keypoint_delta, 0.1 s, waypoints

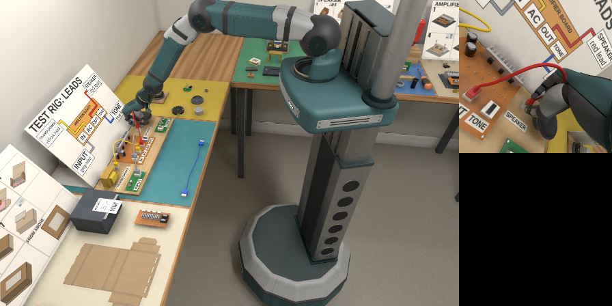R -407 857 1080, 2 99 11, -99 0 16, 8, tips 15 31 124, 16 63 125, 6 43 74. Base. Camera 1711, -1 69 72, 100 2 0

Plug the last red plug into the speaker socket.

R501500500491501501505501499t500506500i500496500m501500500 B500500500
